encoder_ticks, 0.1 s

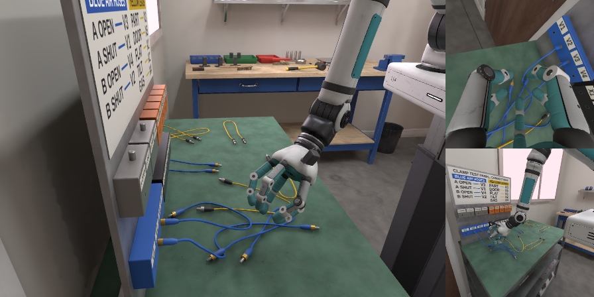R joints -27 46 121 -18 -35 111, 569 312 138, 56 49 -67, 50 -84 -20, 50, tips 0 -33 147, 31 -10 146, 20 27 146, -20 27 147, -32 -10 147. Torso joints 849. Base. Camera 662 797 520, 0 -90 -45, -100 -1 1
1739,2574,3419,1843,1647,3310,50,0,-33,147,31,-10,146,20,27,146,-20,27,147,-32,-10,147,849,0,0,2048

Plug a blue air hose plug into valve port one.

1811,2601,3397,1603,1660,3393,50,0,-33,147,31,-10,146,19,26,146,-19,26,146,-32,-10,147,849,0,0,2048
